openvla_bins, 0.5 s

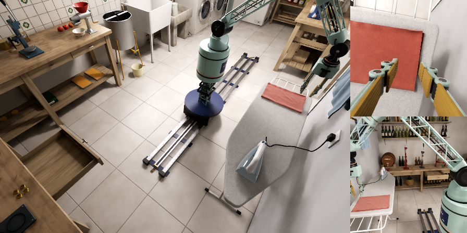R 960 -180 1312, -2 64 77, 82 44 -35, 52. Base. Camera 1864, 2 -65 -76

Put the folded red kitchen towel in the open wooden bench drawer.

127 163 169 128 128 128 75 128 128 128
